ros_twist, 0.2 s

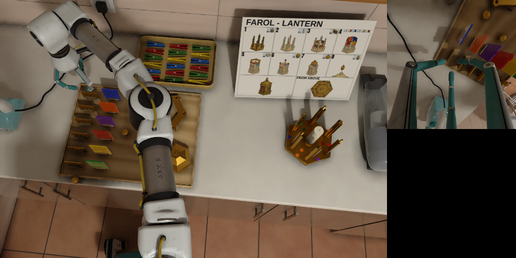R 677 22 1016, 0 0 -100, -97 26 0, 36, tips 0 -25 199, 21 13 199, -21 12 200. Base. Camera 63 -264 2041, 36 -6 -93, -16 -99 0

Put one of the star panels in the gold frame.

twist: {linear: {x: -0.002, y: 0.001, z: -0.036}, angular: {x: 0.00, y: 0.00, z: 0.00}}
gripper: {position: 0.037}
thumb: {thumb_x: 0.000, thumb_y: 0.000, thumb_z: 0.000}
index: {index_x: 0.000, index_y: 0.000, index_z: 0.000}
middle: {middle_x: 0.000, middle_y: 0.000, middle_z: 0.000}
cmd_vel: {linear: {x: 0.000, y: 0.000}, angular: {z: 0.00}}
